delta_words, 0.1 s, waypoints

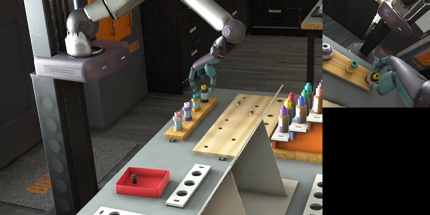R 94 667 1762, 1 100 0, -89 1 46, 42, tips 15 18 124, 24 75 125, 7 75 125, -10 40 66, -21 39 60. Base. Camera 733, -3 38 92, 100 8 0

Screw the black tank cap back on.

R right 1 ccw 25 open 1t500499500i500499501m500500500r500500499l500500500 B500500500
